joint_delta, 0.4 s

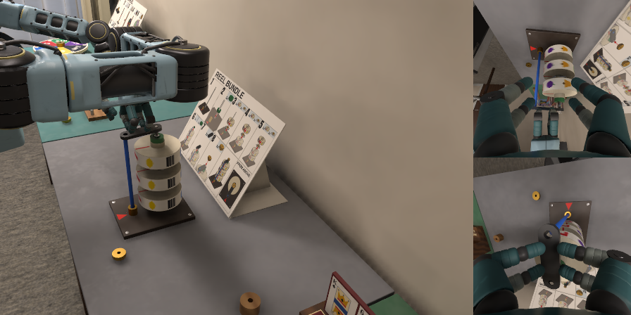R joints 85 13 -95 96 88 -99 10, 386 -28 247, -10 -25 -96, 26 93 -27, 13, tips 19 -16 107, 19 14 106, -19 17 108, -19 -18 109. L joints 69 59 -85 104 117 -59 -159, 432 115 244, -12 -67 -73, 99 -17 0, 56, tips 18 36 131, 19 -36 131, -19 -35 131, -19 35 131. Torso joints 883. Base. Camera -70 -842 768, 59 61 -53, 74 -67 5

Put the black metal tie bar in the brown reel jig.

R494499495495494505497501t500500500i500500500m500497498r500505497 L500499500500500500500501t500500500i500500500m500500500r500500500 B500500500
